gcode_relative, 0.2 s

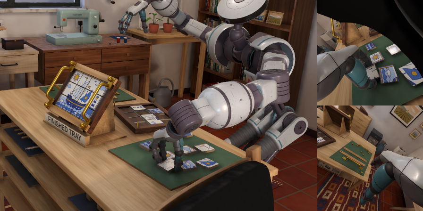R 560 -430 294, 0 0 -100, 98 21 0, 119, tips 21 -14 152, 30 130 154, 6 130 155. L 769 624 32, -17 -6 -98, -30 95 0, 56, tips 21 -20 153, 30 -96 155, 6 -96 155. Base. Camera 1341 1846 693, -37 -87 -32, -93 36 8

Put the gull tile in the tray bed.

T2 G91 G1 X0.0 Y0.0 Z0.0 A0.0 B0.0 C0.0 S54.6
T2 M100 (index) 0.0 -2.2 0.0
T2 M100 (middle) 0.0 -3.2 0.1
